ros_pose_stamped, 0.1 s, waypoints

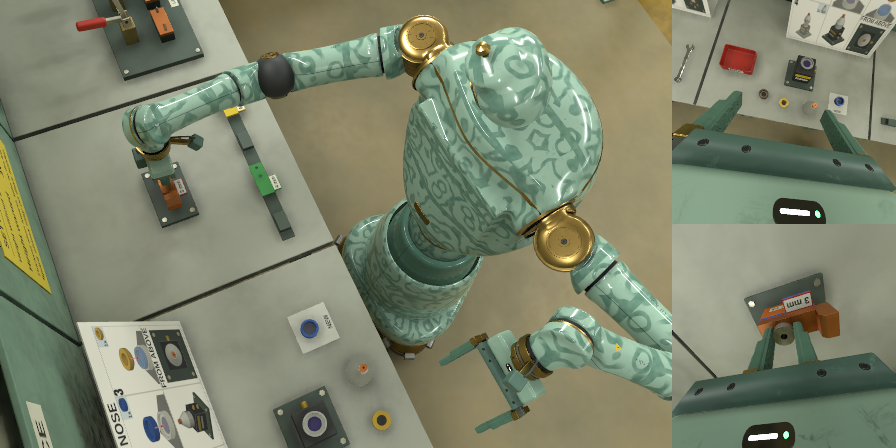R 636 -342 102, 0 -1 -100, 17 99 -1, 27. L 382 371 327, 65 -2 -76, -8 -100 -4, 110. Base. Camera 727 308 1376, -27 -27 -93, -86 50 11
right_pose: {position: {x: 0.6355, y: -0.3421, z: 0.1024}, orientation: {x: 0.084, y: 0.996, z: -0.003, w: 0.003}}
right_gripper: {position: 0.0269}
left_pose: {position: {x: 0.3825, y: 0.3712, z: 0.3268}, orientation: {x: -0.937, y: 0.044, z: -0.346, w: 0.006}}
left_gripper: {position: 0.1100}
base: {forward: 0.0000, left: 0.0000, turn_left: 0.000}

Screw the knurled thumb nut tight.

right_pose: {position: {x: 0.6368, y: -0.3422, z: 0.1023}, orientation: {x: 0.434, y: 0.901, z: 0.000, w: 0.003}}
right_gripper: {position: 0.0154}
left_pose: {position: {x: 0.3826, y: 0.3713, z: 0.3268}, orientation: {x: -0.937, y: 0.045, z: -0.346, w: 0.006}}
base: {forward: 0.0001, left: 0.0004, turn_left: 0.000}
